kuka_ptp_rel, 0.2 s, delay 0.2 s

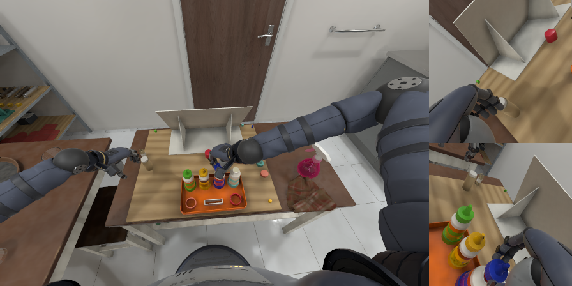R joints 96 34 -125 122 34 -44 79, 445 -52 165, 0 0 -100, 79 61 0, 27, tips 15 24 124, 25 66 126, 6 67 125, -10 43 56, -22 42 50. L joints 26 70 -44 116 54 -48 21, 479 302 151, 0 0 -100, -92 38 1, 60, tips 15 -9 124, 21 -84 125, 4 -85 125, -12 -85 121, -28 -87 109. Torso joints 746. Base. Camera 126 -6 702, 63 -6 -77, -9 -100 0

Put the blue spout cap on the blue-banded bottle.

R: PTP_REL {A1 -0.88, A2 0.22, A3 -0.06, A4 -0.11, A5 -1.02, A6 -0.05, A7 0.19}
R: GRIP(12.4)
L: PTP_REL {A1 0.04, A2 -0.07, A3 -0.02, A4 -0.08, A5 0.03, A6 -0.03, A7 -0.06}
L: GRIP(60.6)
